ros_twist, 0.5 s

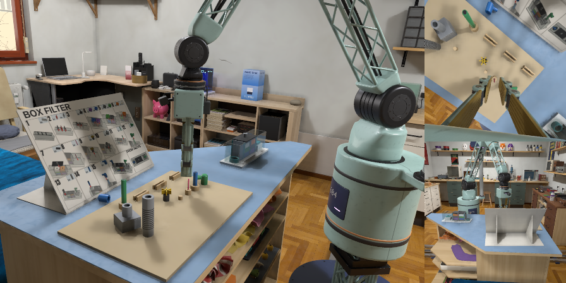R 690 80 97, 0 0 -100, -8 -100 0, 24. Base. Camera 751 1014 465, -14 -95 -29, -99 13 6

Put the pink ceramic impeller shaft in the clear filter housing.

twist: {linear: {x: -0.001, y: 0.001, z: -0.046}, angular: {x: 0.00, y: 0.00, z: 0.00}}
gripper: {position: 0.024}
cmd_vel: {linear: {x: 0.000, y: 0.000}, angular: {z: 0.000}}
